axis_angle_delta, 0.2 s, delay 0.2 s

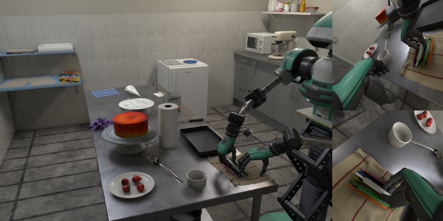R 529 -27 873, -37 -1 -93, 93 2 -37, 10, tips 16 33 125, 21 58 126, 4 58 125, -13 53 122, -28 53 109. L 551 170 945, 11 -10 -99, -73 67 -14, 60, tips 15 -10 124, 21 -84 125, 4 -85 125, -13 -85 121, -28 -87 109. Base. Camera 1228 1047 1594, -31 -89 -34, -94 33 -1

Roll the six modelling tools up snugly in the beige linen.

right position: 0.1 0.0 0.1; gripper: 1.1; thumb: 0.0 -0.1 0.0; index: 0.0 0.1 0.0; middle: 0.0 0.1 0.0; ring: 0.0 0.1 0.0; little: 0.0 0.1 0.0
left position: 0.0 0.0 0.0; gripper: 6.0; thumb: 0.0 0.0 0.0; index: 0.0 0.0 0.0; middle: 0.0 0.0 0.0; ring: 0.0 0.0 0.0; little: 0.0 0.1 0.0
base: 0.0 0.0 0.0
